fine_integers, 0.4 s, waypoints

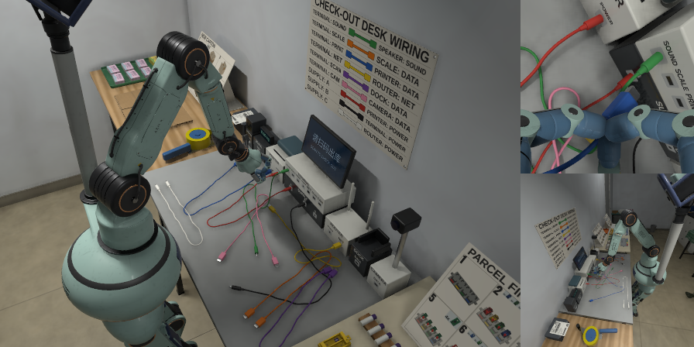R 493 135 127, 58 6 -81, 44 -86 25, 1, tips 0 -9 133, 6 3 130, -7 6 133. Base. Camera -78 -919 1112, 36 68 -63, 88 -47 0
49321,13498,12679,27850,7775,9167,92,0,-919,13261,599,311,12988,-734,594,13290,0,0,0

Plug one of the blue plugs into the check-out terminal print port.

50958,7127,11324,27780,5861,9368,0,0,-312,12865,197,117,12790,65,-4,12692,5,-2,0
